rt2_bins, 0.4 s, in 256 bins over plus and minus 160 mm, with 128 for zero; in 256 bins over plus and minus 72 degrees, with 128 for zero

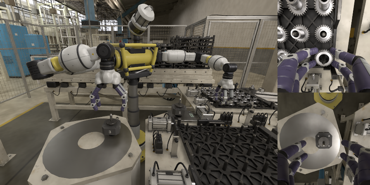R 515 -520 973, 0 0 -100, 61 79 0, 141, tips 29 -83 235, 29 83 235, -29 83 234, -29 -83 235. L 756 569 814, 0 0 -100, 77 -63 0, 43, tips 30 35 232, 29 -34 232, -29 -44 234, -29 46 234. Camera 1236 -818 1341, -76 55 -34, 59 81 0

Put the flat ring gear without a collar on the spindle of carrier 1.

0 128 128 128 128 128 128 77 128 128 128 128 128 128 128 128 128 128 128 128 127 120 191 128 128 128 220 128 128 128 128 128 128 128 128 128 128 129 128
